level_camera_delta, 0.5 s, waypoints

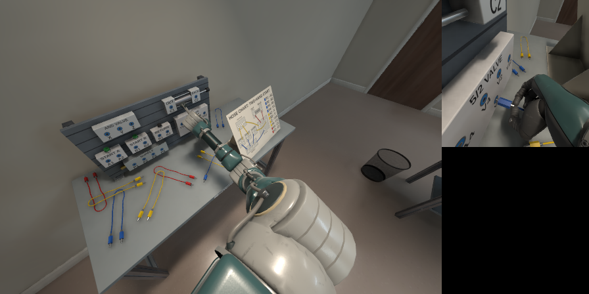R -128 575 652, -39 87 32, 75 9 66, 0, tips 17 37 107, 19 52 108, 7 44 65, -10 41 58, -21 41 53. Base. Head -50 48. Camera 1447, 0 74 67, 100 0 0

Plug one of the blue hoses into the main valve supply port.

R486497510500500500500t503518489i504483487m500501498r499502498l500501498 B500500499 E501500
